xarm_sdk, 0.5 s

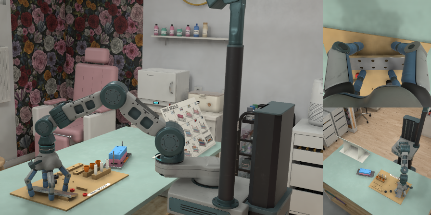R 616 307 877, 0 0 -100, 82 -57 0, 104, tips 0 -61 158, 62 0 158, 0 62 158, -63 0 158. Base. Camera -503 1385 1522, 49 -85 -20, -86 -50 3
arm.set_servo_cartesian([615.7, 306.7, 876.7, 179.9, 0.2, 55.5])
arm.set_gripper_position(552)
arm.move_thumb(0.0, -61.0, 157.8)
arm.move_index(61.7, 0.0, 157.7)
arm.move_middle(0.0, 62.2, 157.5)
arm.move_ring(-62.7, 0.0, 157.7)
base.move(0.0, 0.0, 0.0)

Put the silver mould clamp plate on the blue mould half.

arm.set_servo_cartesian([612.8, 319.0, 875.8, 180.0, 0.1, 55.4])
arm.set_gripper_position(548)
arm.move_thumb(0.0, -61.1, 157.6)
arm.move_index(61.7, 0.0, 157.6)
arm.move_middle(0.0, 60.7, 157.5)
arm.move_ring(-60.2, 0.0, 156.7)
